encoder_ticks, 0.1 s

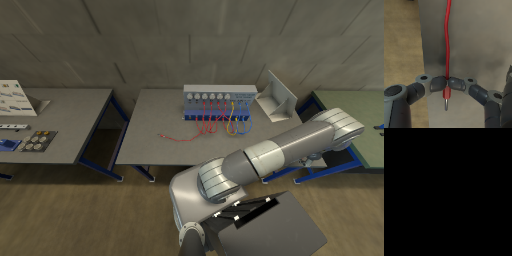R joints 94 64 -3 70 -6 52 -89, 2 -678 838, 4 -3 -100, 90 -43 5, 1, tips 0 -14 158, 30 114 166, 0 10 160, -30 114 166. Torso joints 841. Base. Head -24 56. Camera 4 128 1698, 51 -22 -83, -40 -91 0
3120,2776,2013,2849,1980,2638,1038,1,0,-14,158,30,114,166,0,10,160,-30,114,166,841,0,0,2048,1777,2691

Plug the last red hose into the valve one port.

3120,2777,2013,2849,1980,2638,1037,0,0,-6,154,30,118,163,0,-1,154,-30,113,167,841,0,0,2048,1777,2691
